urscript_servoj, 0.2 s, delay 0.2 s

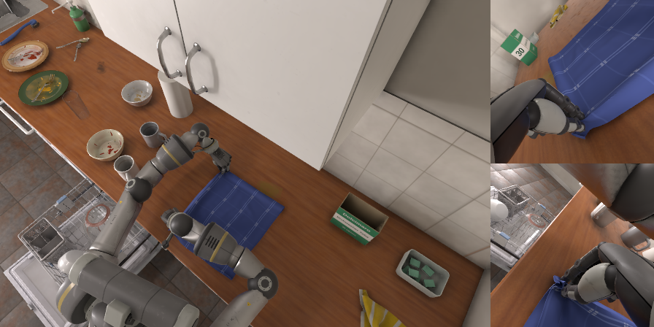R joints 130 10 -80 110 -97 64 -162, 539 179 27, 0 0 -100, 10 100 0, 0, tips 11 31 105, 20 43 106, 5 43 106, -8 33 49, -18 33 44. L joints 127 28 -67 42 110 -91 -72, 837 187 27, 0 -4 -100, -3 100 -4, 0, tips 14 -33 106, 21 -44 106, 7 -43 107, -8 -34 48, -18 -34 44. Torso joints 90. Camera 430 -287 1125, 39 33 -86, 63 -78 -2
servoj([2.2628, 0.1665, -1.3991, 1.9205, -1.6978, 1.1140, -2.8231]) # right
rq_move(255) # right
set_thumb([0.011, 0.031, 0.105]) # right
set_index([0.020, 0.043, 0.106]) # right
set_middle([0.005, 0.043, 0.106]) # right
set_ring([-0.008, 0.033, 0.049]) # right
set_little([-0.018, 0.033, 0.044]) # right
servoj([2.2094, 0.4812, -1.1651, 0.7298, 1.9136, -1.5912, -1.2508]) # left
rq_move(255) # left
set_thumb([0.014, -0.033, 0.106]) # left
set_index([0.021, -0.044, 0.106]) # left
set_middle([0.007, -0.043, 0.107]) # left
set_ring([-0.008, -0.034, 0.048]) # left
set_little([-0.018, -0.034, 0.044]) # left
set_torso([0.090])

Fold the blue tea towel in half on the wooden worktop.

servoj([2.2701, 0.0506, -1.3875, 1.7977, -1.7152, 1.0883, -2.8273]) # right
set_thumb([0.015, 0.051, 0.098]) # right
set_index([0.018, 0.035, 0.102]) # right
set_middle([0.004, 0.035, 0.102]) # right
set_ring([-0.009, 0.035, 0.047]) # right
set_little([-0.018, 0.035, 0.043]) # right
servoj([2.2173, 0.5063, -1.1010, 0.5838, 1.9446, -1.6502, -1.3428]) # left
set_thumb([0.014, -0.054, 0.098]) # left
set_index([0.018, -0.035, 0.103]) # left
set_middle([0.005, -0.033, 0.102]) # left
set_ring([-0.009, -0.035, 0.047]) # left
set_little([-0.017, -0.034, 0.043]) # left
